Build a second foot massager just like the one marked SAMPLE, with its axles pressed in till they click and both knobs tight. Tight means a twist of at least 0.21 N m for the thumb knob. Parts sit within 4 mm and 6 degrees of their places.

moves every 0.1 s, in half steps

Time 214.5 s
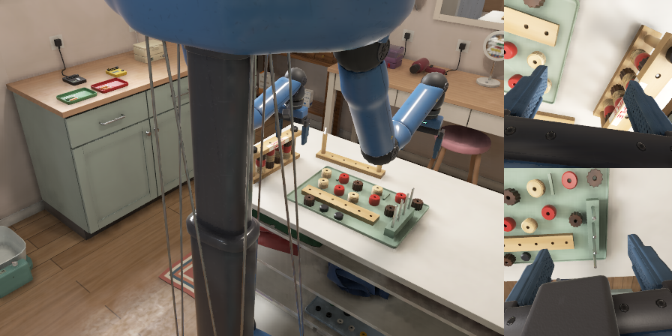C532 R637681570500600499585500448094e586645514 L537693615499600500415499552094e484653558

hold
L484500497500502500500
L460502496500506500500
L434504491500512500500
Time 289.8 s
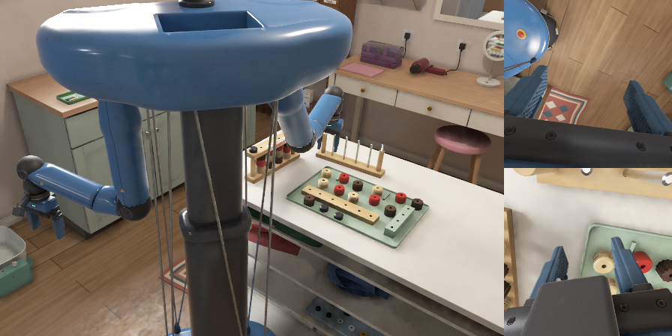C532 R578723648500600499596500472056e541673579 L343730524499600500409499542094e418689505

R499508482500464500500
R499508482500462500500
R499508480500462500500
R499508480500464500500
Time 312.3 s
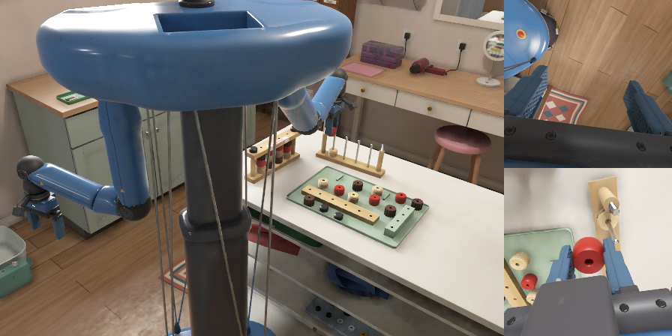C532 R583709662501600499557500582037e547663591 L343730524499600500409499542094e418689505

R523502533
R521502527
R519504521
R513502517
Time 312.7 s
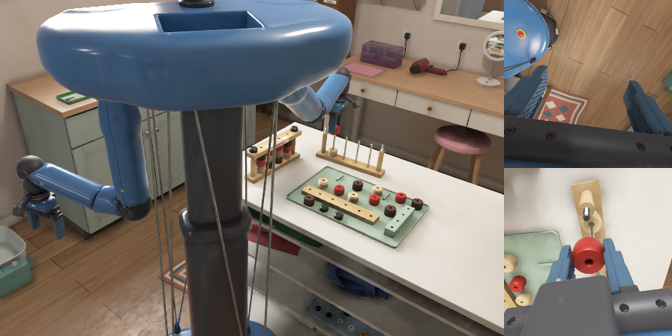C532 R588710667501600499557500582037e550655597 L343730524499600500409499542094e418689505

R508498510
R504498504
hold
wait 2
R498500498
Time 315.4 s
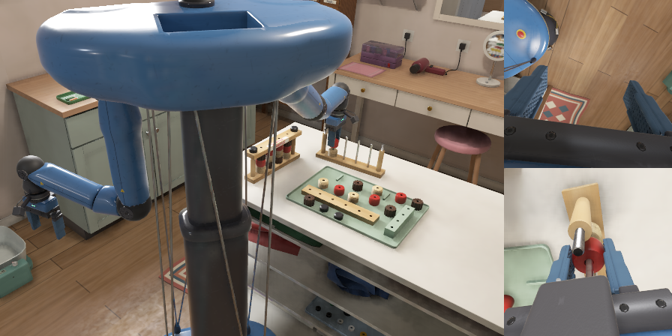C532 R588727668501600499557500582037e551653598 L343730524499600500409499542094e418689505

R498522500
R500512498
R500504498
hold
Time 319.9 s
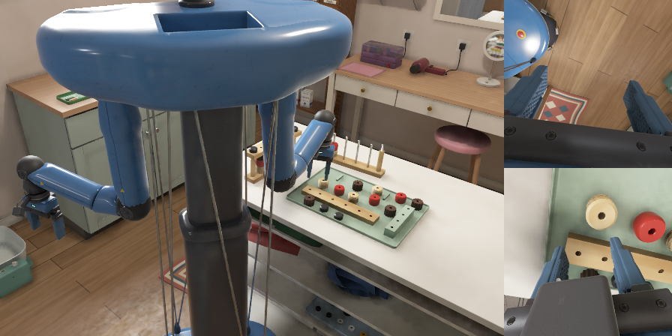C532 R563730604497600495596501474053e523688543 L343730524499600500409499542094e418689505

R484516449496536500500
R486514451496536502500
R488512455498532502500
R490510462498528500500
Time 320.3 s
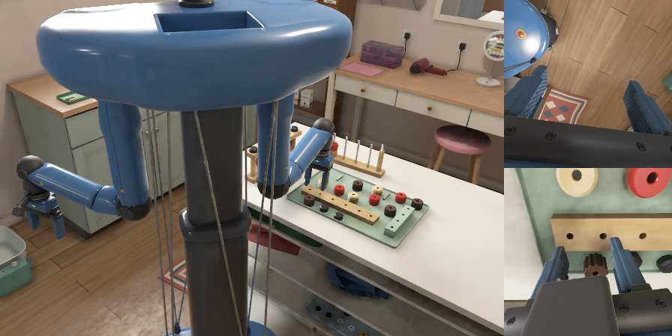C532 R560733593495600494586501450053e517689534 L343730524499600500409499542094e418689505

R491506468496522500500
R491504476498518500500
R493504482498514500500
R497502488498508500500
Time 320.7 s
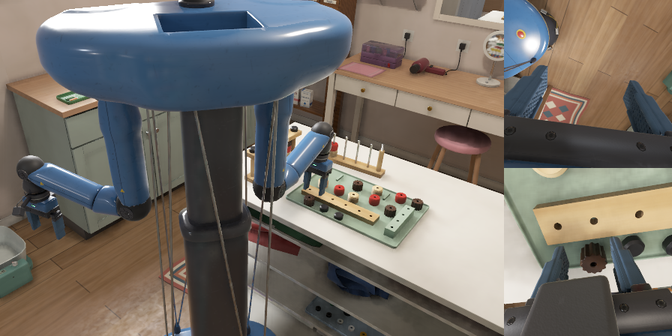C532 R558734589495600493579500439053e514689530 L343730524499600500409499542094e418689505

hold
hold
hold
R498502498500500502500
R496504494498500502500
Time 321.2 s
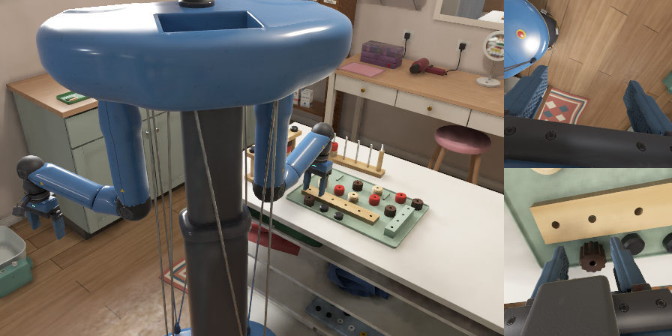C532 R558734588494600492579500438053e514689530 L343730524499600500409499542094e418689505

R492508490496500504500
R489512485494500504500
R489518483494500506500
R489520483494500506500
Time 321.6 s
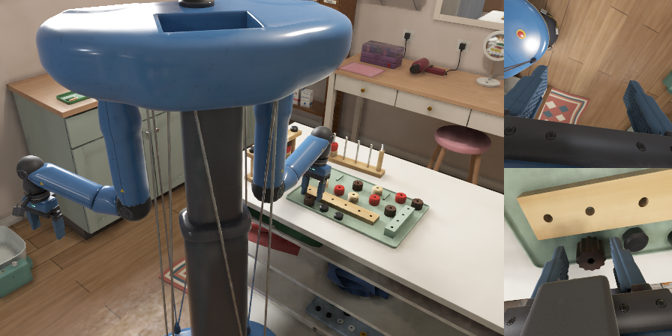C532 R555737585490599488579500438053e513689529 L343730524499600500409499542094e418689505

R491518486494500504500
R492516490496500504500
R494512492496500504500
R496508494
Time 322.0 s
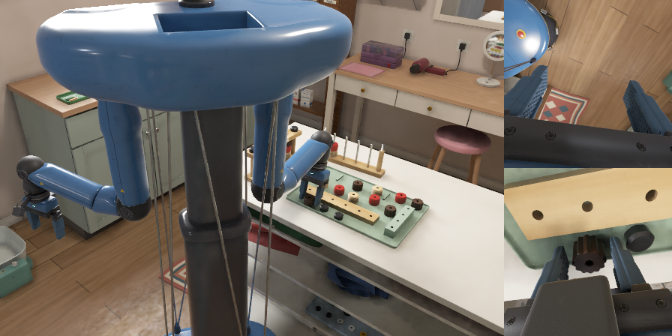C532 R554740582488598484579500438053e513688528 L343730524499600500409499542094e418689505

hold
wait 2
R500500500500500500460
R500500500500500500460
R500500500500500500460
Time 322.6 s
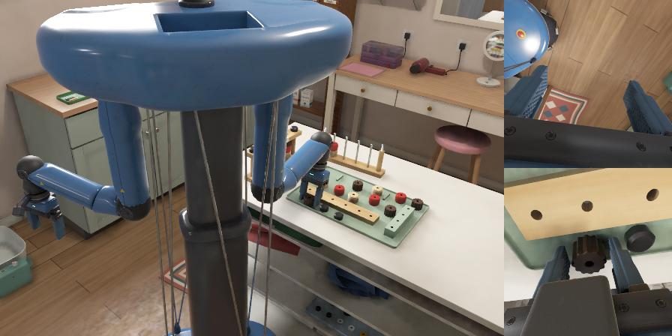C532 R554741582488598484579500438044e513688528 L343730524499600500409499542094e418689505

R500500500500500500460
R500498500500500500490
R500498500500500500490
R500500500500500500490
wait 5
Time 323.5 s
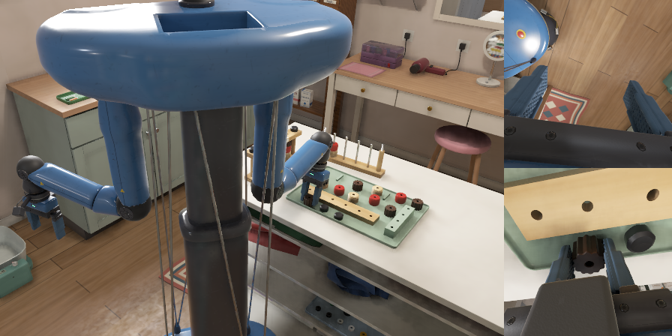C532 R554741582488598484579500438038e513688528 L343730524499600500409499542094e418689505

R500496500
R500490502502500498500
R502484502
R502480502504500498500
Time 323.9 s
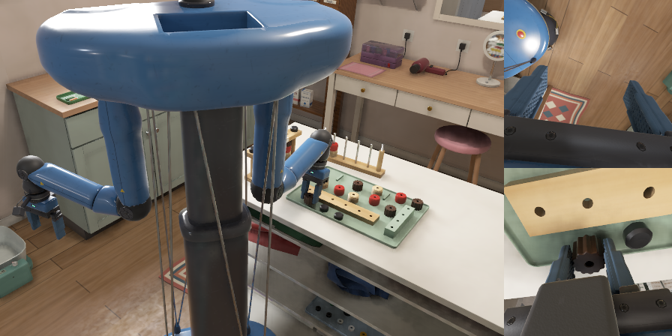C532 R554738583489598486579500438038e513688528 L343730524499600500409499542094e418689505

R502478502504500496500
R502480500504500496500
R502486504504498498500
R504490508502496498500
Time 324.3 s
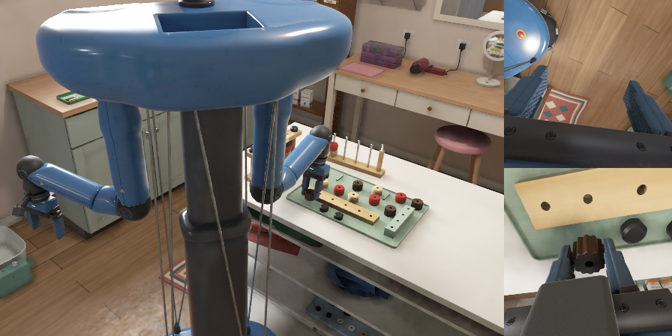C532 R554735583491599489579500439038e512688527 L343730524499600500409499542094e418689505

R509490516502492498500
R515488525504488498500
R517486531506484496500
R520484537506480496500
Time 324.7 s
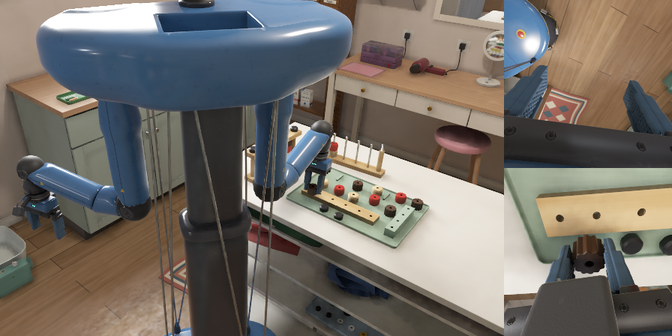C532 R558732589494599491585500448038e514689530 L343730524499600500409499542094e418689505

R522484541504478498500
R522484543504476498500
R518486541502474498500
R516490541500472498500
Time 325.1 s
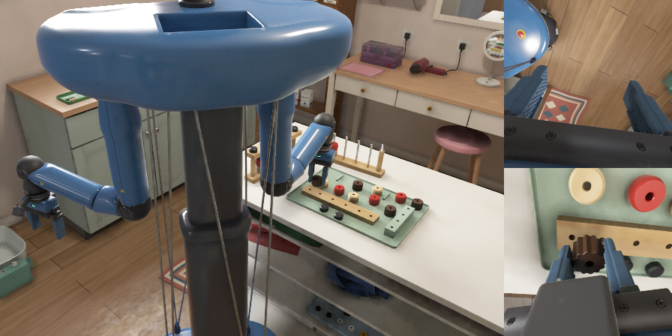C532 R562729598497600492594500465038e520689538 L343730524499600500409499542094e418689505

R516490545500470500500
R516490551500468500500
R516492553498466500500
R516492551498464500500
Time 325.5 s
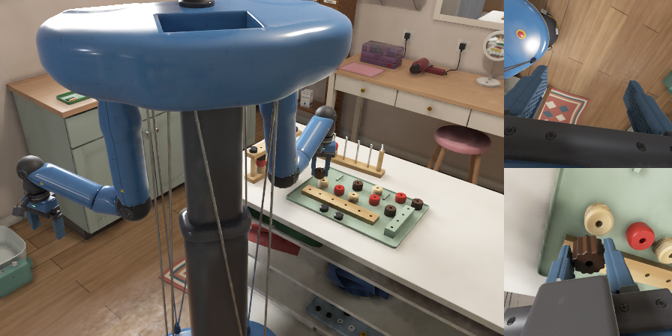C532 R566727609499600491600500490038e526687547 L343730524499600500409499542094e418689505

R516490553498464500500
R516490555498466500500
R516486555498466500500
R516484553498466500500
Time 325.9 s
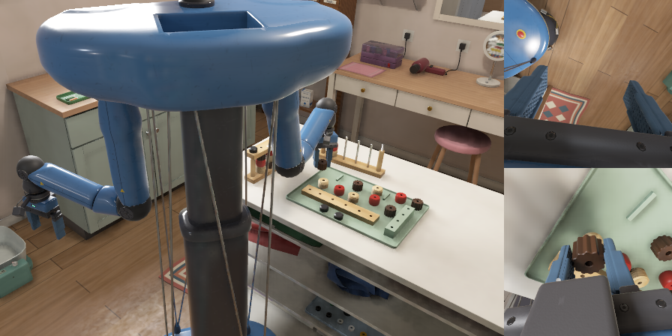C532 R570725621502599489598500517038e531684559 L343730524499600500409499542094e418689505

R516482551498466498500
R516478549498466498500
R514474549498466498500
R514472549498466498500
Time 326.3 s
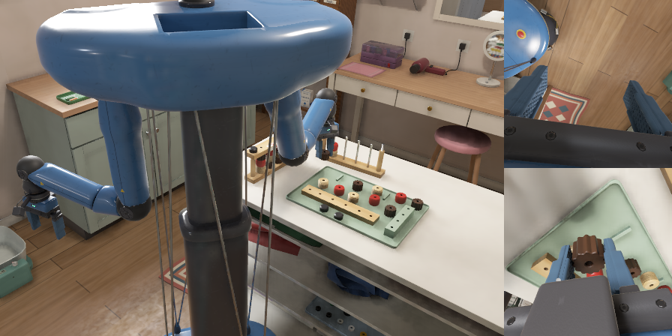C532 R573720633506599488590500543038e535680569 L343730524499600500409499542094e418689505

R514472547498466498500
R514472547496466498500
R514472551496464496500
R514474553498466496500
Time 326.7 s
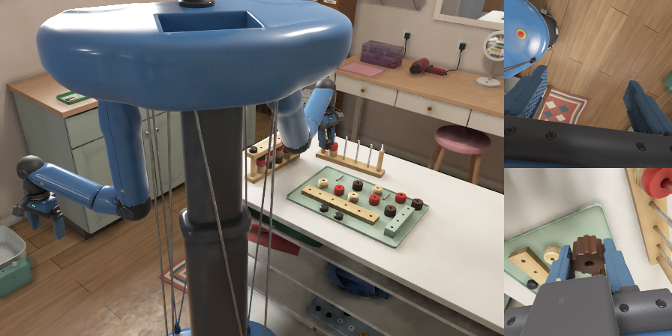C532 R577714644512599487576499565038e538674579 L343730524499600500409499542094e418689505

R512476549498470498500
R512476543498472498500
R512478537498476498500
R511482533498482498500
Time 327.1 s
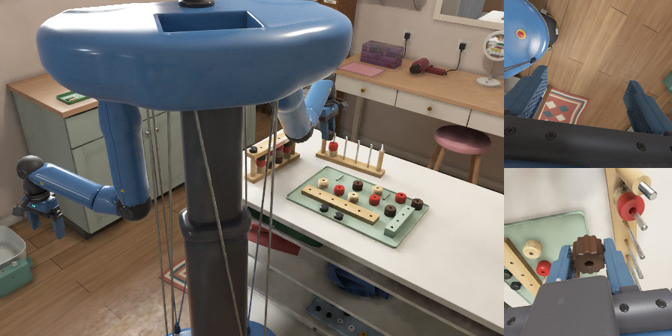C532 R580709653515598488561500579038e540668587 L343730524499600500409499542094e418689505

R509490526500488500500
R511496525500492500500
R517500527
R521502531
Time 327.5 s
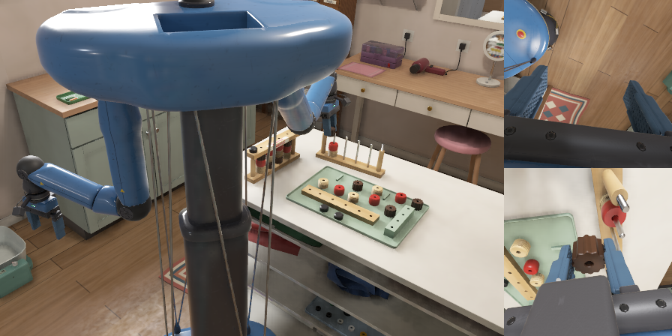C532 R583708659516598488557500582038e542663592 L343730524499600500409499542094e418689505

R523504533
R523504533
R521504529
R517502525
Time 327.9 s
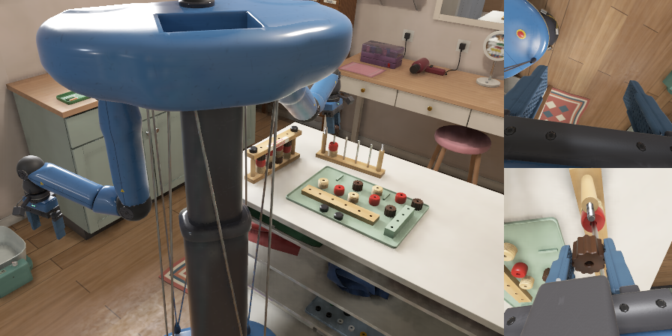C532 R588710666516598488557501582038e546655599 L343730524499600500409499542094e418689505

R511498517
R508498508
R504498504
R502498502
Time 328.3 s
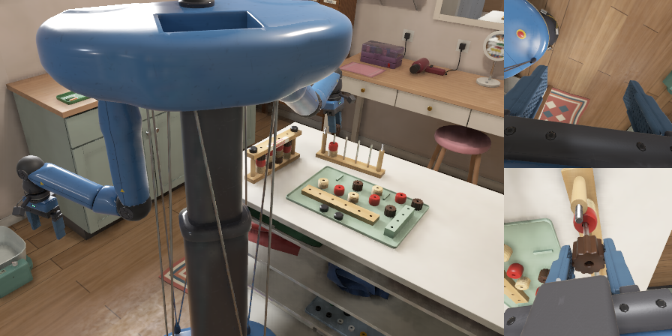C532 R589709668516598489557500582038e547652601 L343730524499600500409499542094e418689505

hold
hold
R500500498
R498502498
R498504498
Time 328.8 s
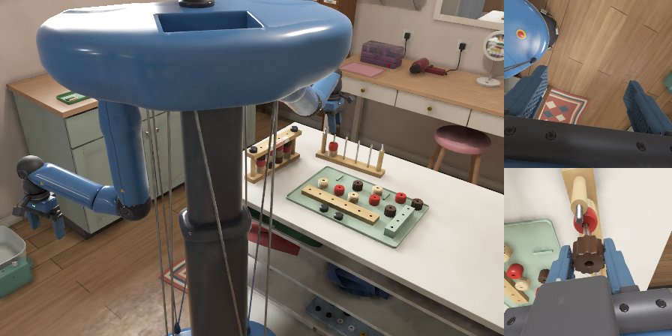C532 R589710668516598489557500582038e547652601 L343730524499600500409499542094e418689505

R500504498
R500506498
R500510498
R500512498
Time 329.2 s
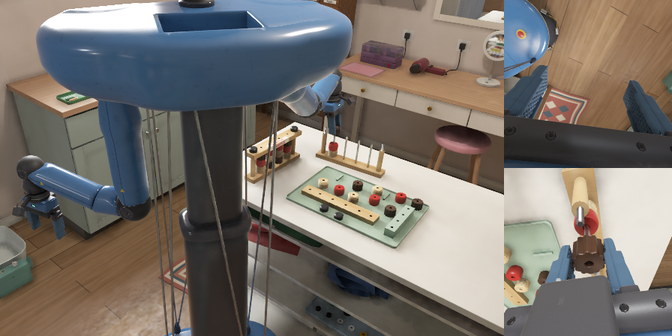C532 R589712667516598489557500582038e547652601 L343730524499600500409499542094e418689505

R502512500
R500510500
hold
R498502500
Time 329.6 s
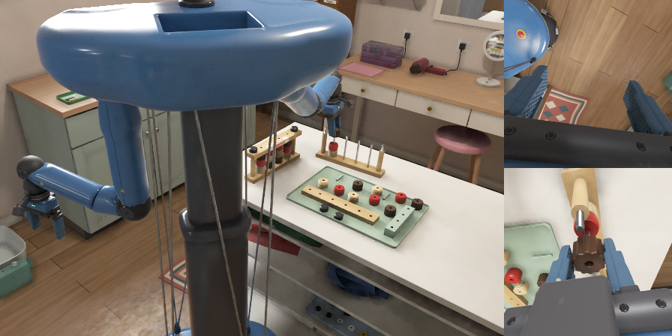C532 R589714667516598489557500582038e547652601 L343730524499600500409499542094e418689505

hold
hold
hold
R500504498
R500510498
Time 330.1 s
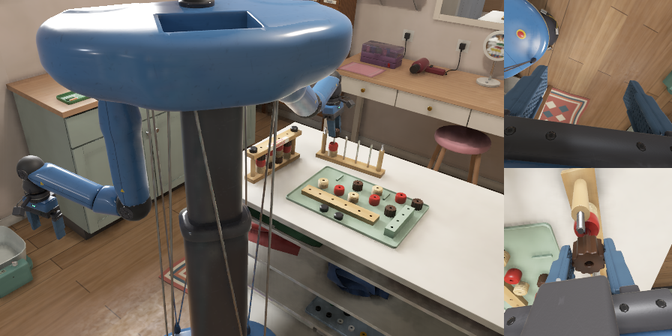C532 R589715667516598489557500582038e547652601 L343730524499600500409499542094e418689505

R500520498
R500528498
R500532498
R502530498
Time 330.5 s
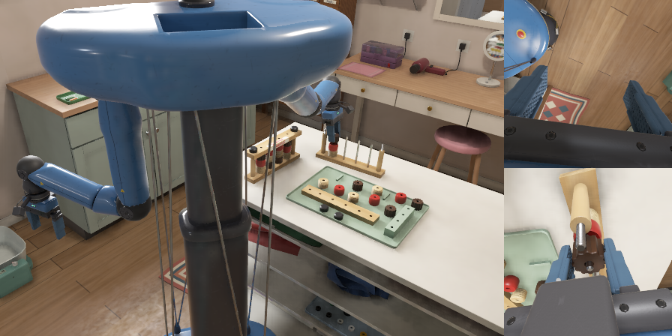C532 R589721667516598489557500582038e547652601 L343730524499600500409499542094e418689505

R500522500
R500514500
hold
hold
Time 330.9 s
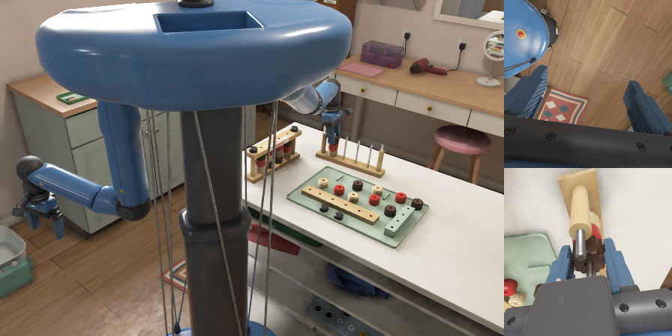C532 R589723667516598489557500582038e548650602 L342730523499600500409499542094e418689505

hold
R500508500500500500515
hold
hold
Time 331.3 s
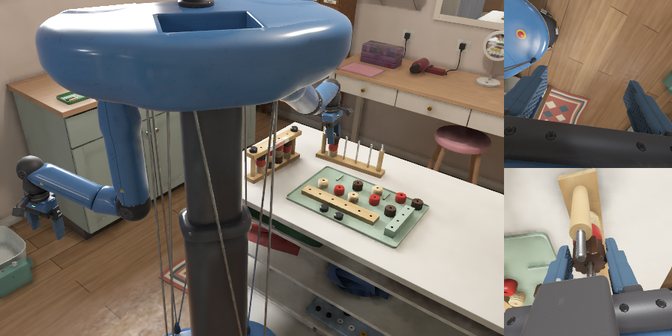C532 R589723667516598489557500582050e548650602 L342730523499600500409499542094e418689505

R500506500
R500500500500500500500
hold
hold
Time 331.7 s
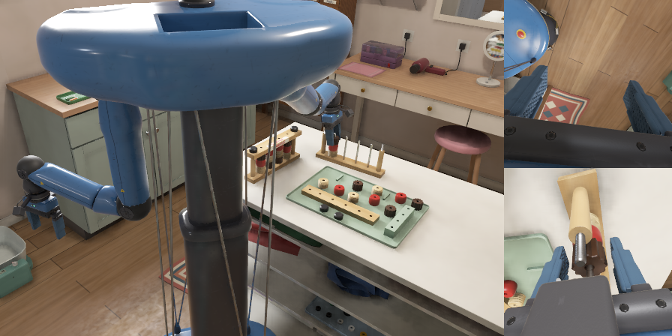C532 R589724667516598489557500582053e547651602 L343730524499600500409499542094e418689505

hold
hold
R500492500
R500482500
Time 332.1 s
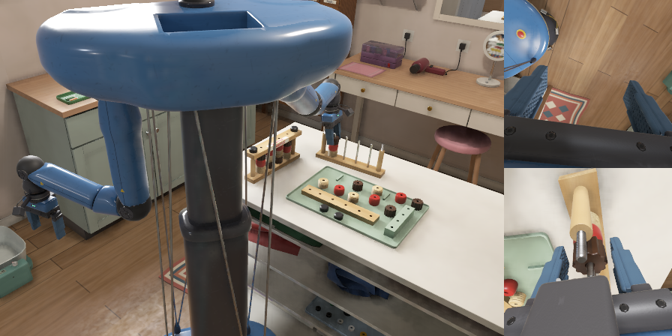C532 R589722667516598489557500582053e547651602 L343730524499600500409499542094e418689505

R500470500
R498460500
R498456500
R498458498
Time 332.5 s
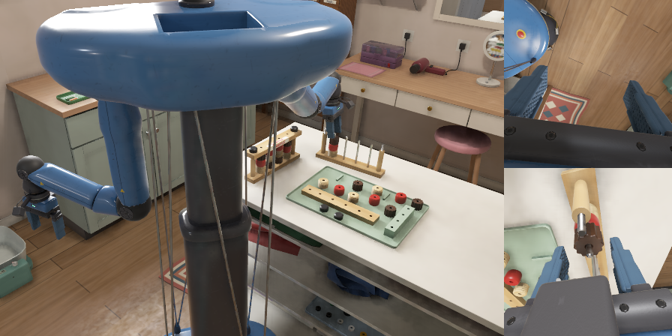C532 R589714667516598489557500582053e547652601 L343730524499600500409499542094e418689505

R492470490
R485482477
R480492465
R478498457
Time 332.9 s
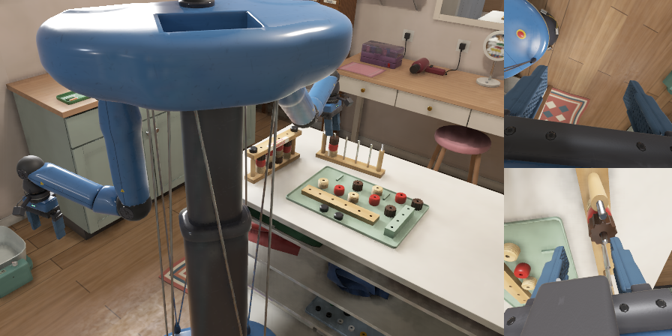C532 R585710661516598489557500582053e544659596 L343730524499600500409499542094e418689505

R480506447500500502500
R487512441502500504500
R499520442504500506500
R508524444506500508500
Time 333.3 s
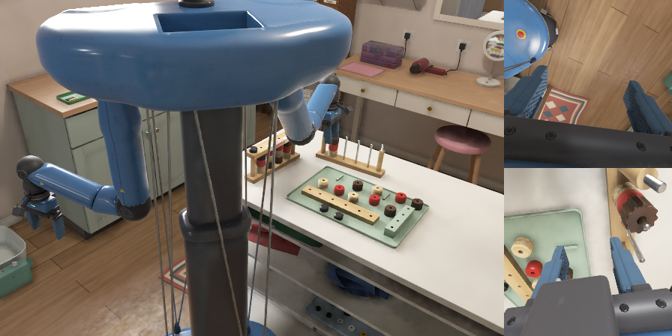C532 R583713649513599491557499582053e541669585 L343730524499600500409499542094e418689505

R518528445506500510500
R529530441506500510500
R533532439506500510500
R533532439506500510500
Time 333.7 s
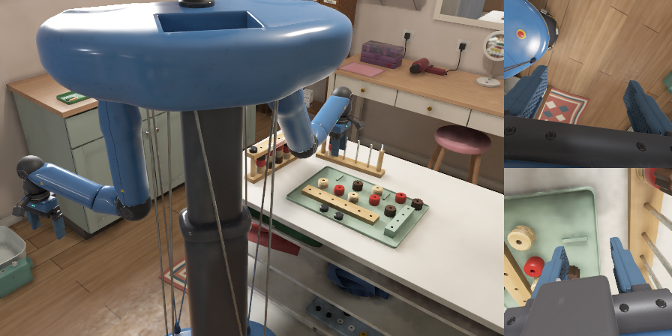C532 R589720636505600496557500582053e543676574 L343730524499600500409499542094e418689505

R533530439506502508500
R533530439504502506500
R533532437502500504500
R535528437
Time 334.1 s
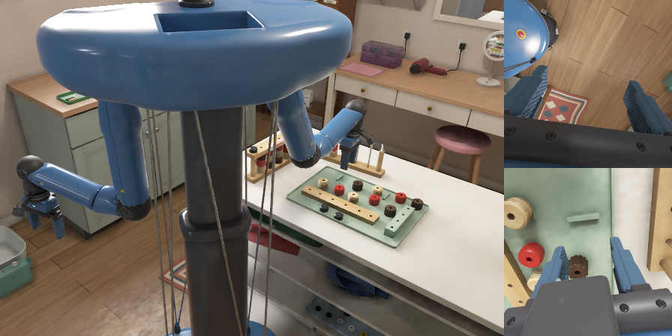C532 R597727622501600499558500582053e544679565 L343730524499600500409499542094e418689505

R533522441
R528518445500500500500
R524514455
R520512465
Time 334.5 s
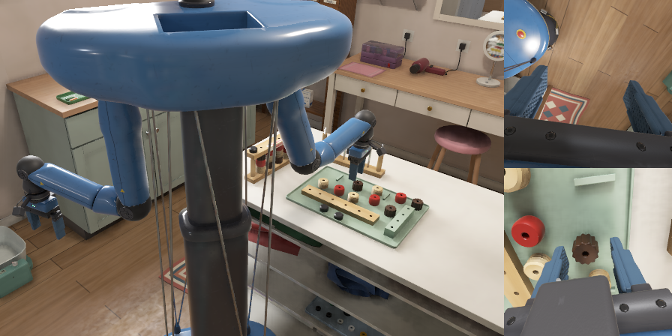C532 R602731611500600499558500582053e544682559 L343730524499600500409499542094e418689505

R515508477
R509506484
R504504492
hold
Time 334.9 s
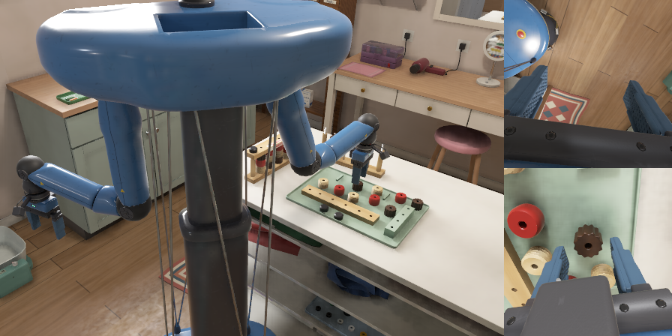C532 R604732608501600499558500582053e544682557 L343730524499600500409499542094e418689505

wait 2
R500504500
R500510502
R500518502
R500526504
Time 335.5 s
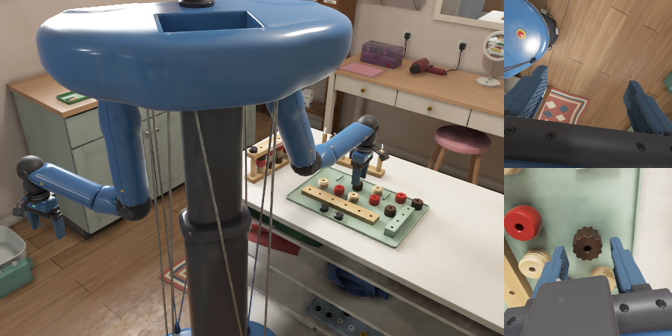C532 R604735608501600499558500582053e544682557 L343730524499600500409499542094e418689505

R498528502
R498526500
R500520498
R500512498
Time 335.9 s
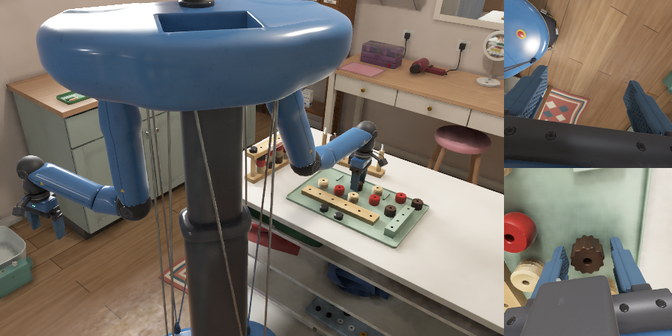C532 R604741609501600499558501582053e543682557 L343730524499600500409499542094e418689505

hold
R500502500
hold
hold
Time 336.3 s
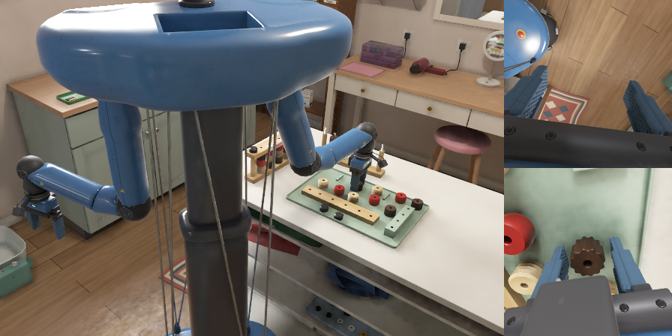C532 R604741609501600499558500582053e543682557 L343730524499600500409499542094e418689505

R500498500500500500460
R500498500500500500460
R500500500500500500460
R500500500500500500460
R500500500500500500490
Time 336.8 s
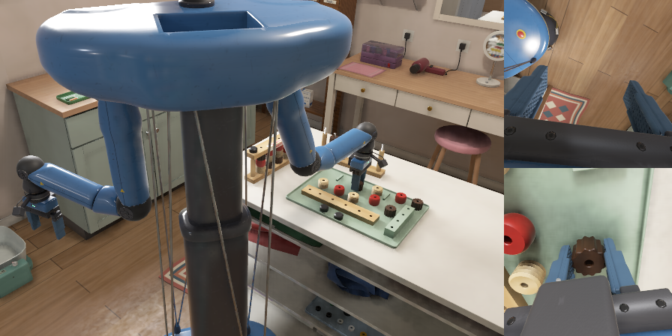C532 R604741609501600499558500582039e543682557 L343730524499600500409499542094e418689505

R500500500500500500490
R500500500500500500490
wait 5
R502492500
R502484498
R502470498
R500460500
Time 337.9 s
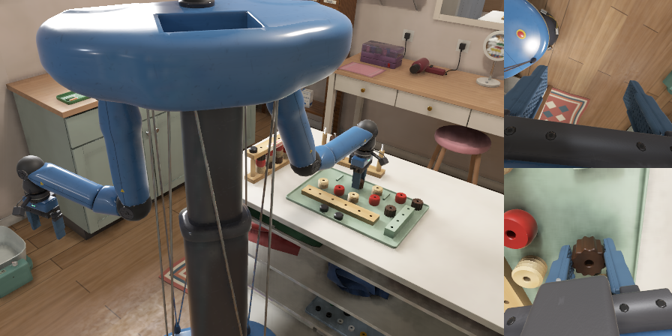C532 R604738608501600499558500582039e544682557 L343730524499600500409499542094e418689505

R500456504
R498460510
R495466518
R491470528
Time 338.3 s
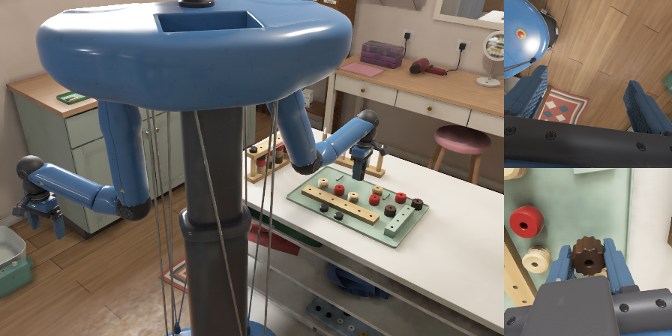C532 R604729611501600499558500582039e544681558 L343730524499600500409499542094e418689505

R484472539
R480472549
R477470561
R475468567
